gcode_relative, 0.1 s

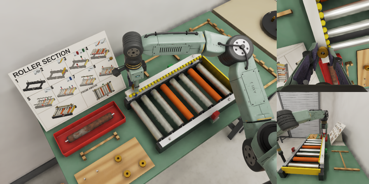R 729 197 990, 0 0 -100, -97 25 0, 26. Base. Camera 236 486 1815, 46 -29 -84, -55 -84 -2

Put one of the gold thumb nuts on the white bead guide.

G91 G1 X0.0 Y0.0 Z0.0 A0.0 B0.0 C0.0 S16.0
